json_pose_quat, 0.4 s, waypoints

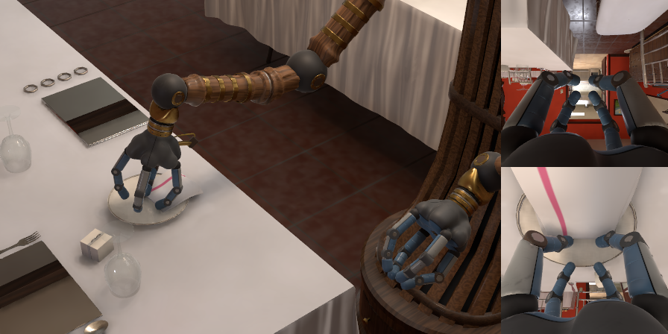R 889 -304 794, 34 0 -94, 67 71 24, 65, tips 0 -42 179, 42 0 178, 0 42 179, -42 0 179. L 653 313 884, 87 1 -50, -36 70 -61, 30, tips 0 25 179, 25 0 178, 0 -25 179, -25 0 178. Camera 1600 1093 2076, -47 -64 -61, -80 60 -1
{"right": {"position": [0.889, -0.304, 0.794], "rotation": [0.160, 0.377, 0.910, 0.065], "gripper": 0.065, "thumb": [0.000, -0.042, 0.179], "index": [0.042, 0.000, 0.178], "middle": [0.000, 0.042, 0.179], "ring": [-0.042, 0.000, 0.179]}, "left": {"position": [0.653, 0.313, 0.884], "rotation": [0.462, -0.335, 0.799, -0.189], "gripper": 0.030, "thumb": [0.000, 0.025, 0.179], "index": [0.025, 0.000, 0.178], "middle": [0.000, -0.025, 0.179], "ring": [-0.025, 0.000, 0.178]}}

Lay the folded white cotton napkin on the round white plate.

{"right": {"position": [0.902, -0.304, 0.793], "rotation": [0.165, 0.376, 0.909, 0.068], "gripper": 0.067, "thumb": [0.000, -0.044, 0.180]}, "left": {"position": [0.653, 0.312, 0.883], "gripper": 0.031, "middle": [0.000, -0.025, 0.178]}}
